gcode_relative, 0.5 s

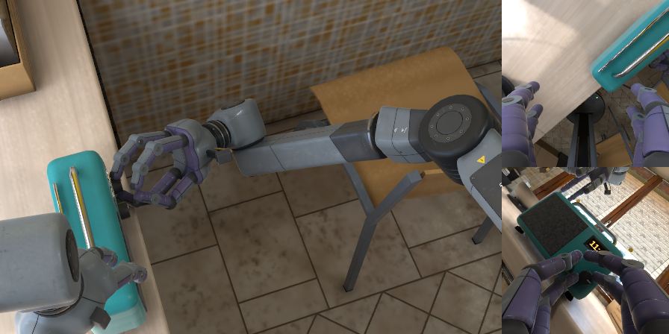R 726 -245 967, 31 89 34, 46 -46 76, 1, tips 22 -13 172, 22 7 171, -22 19 175, -22 -21 175. L 620 -3 1125, 0 0 -100, 0 -100 0, 151, tips 22 88 176, 22 -88 176, -22 -88 176, -22 88 176. Camera 388 82 1961, 16 -40 -90, -89 -44 4

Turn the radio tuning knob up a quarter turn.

T1 G91 G1 X0.9 Y-0.9 Z0.0 A3.4 B3.9 C0.2 S3.0
T1 M100 (thumb) 0.0 -1.1 1.7
T1 M100 (index) 0.0 1.7 0.8
T1 M100 (middle) 0.0 1.7 1.1
T1 M100 (ring) 0.0 -2.2 1.3
